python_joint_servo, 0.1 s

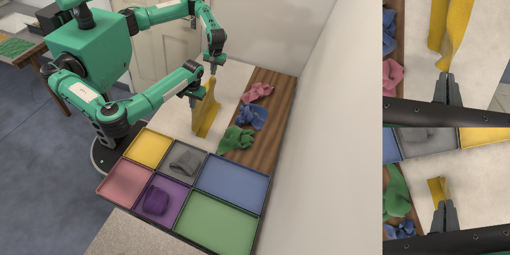R joints 96 19 -92 92 -85 90 -17, 586 -15 226, 0 1 -100, -100 0 0, 2. L joints 97 49 -93 103 95 -91 -37, 586 255 228, 0 0 -100, -100 0 0, 2. Torso joints 615. Base. Camera 894 -695 1013, -26 56 -79, 91 42 0
right.servo_j([1.674, 0.340, -1.598, 1.611, -1.477, 1.565, -0.301])
right.gripper.move(0.002)
left.servo_j([1.694, 0.857, -1.620, 1.792, 1.655, -1.597, -0.638])
left.gripper.move(0.002)
torso.move(0.615)
base.move(0.000, 0.000, 0.000)

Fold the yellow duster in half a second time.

right.servo_j([1.653, 0.358, -1.612, 1.699, -1.497, 1.541, -0.232])
right.gripper.move(0.000)
left.servo_j([1.692, 0.897, -1.658, 1.882, 1.644, -1.556, -0.592])
left.gripper.move(0.003)
torso.move(0.613)
